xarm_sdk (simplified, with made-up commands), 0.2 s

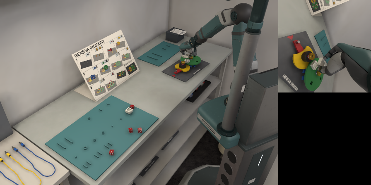R 590 -38 120, 22 -41 -88, 87 49 -1, 14, tips 16 27 124, 16 67 125, 6 45 63. Base. Camera -671 884 960, 73 -33 -60, -42 -91 -1
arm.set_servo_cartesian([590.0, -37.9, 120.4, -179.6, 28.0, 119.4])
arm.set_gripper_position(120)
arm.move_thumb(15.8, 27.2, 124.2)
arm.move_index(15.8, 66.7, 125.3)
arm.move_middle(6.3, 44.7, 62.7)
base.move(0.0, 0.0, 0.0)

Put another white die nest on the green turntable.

arm.set_servo_cartesian([620.3, -90.8, 119.3, -179.3, 28.1, 114.8])
arm.set_gripper_position(1)
arm.move_thumb(17.2, 42.2, 120.2)
arm.move_index(17.7, 51.7, 121.0)
arm.move_middle(6.3, 44.7, 62.6)
